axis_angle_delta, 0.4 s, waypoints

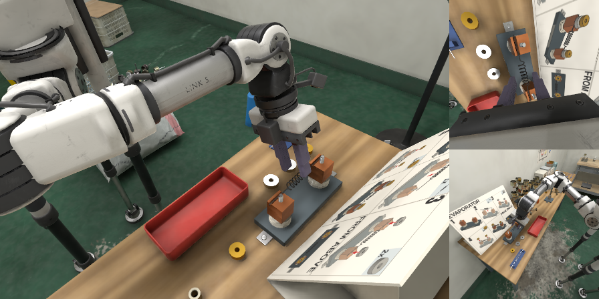R 712 155 102, 32 -4 -95, 93 -16 33, 34. Camera 870 -199 527, -48 53 -70, 80 60 -10

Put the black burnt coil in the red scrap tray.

position: 0.6 -0.2 -2.1; rotation: -0.33 0.94 0.00 0.1; gripper: 3.9
